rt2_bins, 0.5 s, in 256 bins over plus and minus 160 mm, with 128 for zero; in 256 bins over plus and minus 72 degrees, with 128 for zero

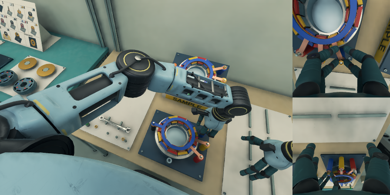R 351 -291 987, 0 26 -97, -100 1 0, 112, tips 19 -66 132, 19 66 131, -19 66 131, -19 -66 131. L 408 -119 974, -1 9 -100, 99 13 0, 9, tips 18 12 131, 19 -13 131, -19 -13 131, -19 13 131. Base. Camera 118 23 1531, 51 21 -83, 38 -93 0

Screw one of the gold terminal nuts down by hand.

0 128 128 128 128 128 128 0 128 128 128 128 128 128 128 128 128 128 128 128 133 128 128 128 128 91 234 128 128 128 128 128 128 128 128 128 128 128 127 128 128 128
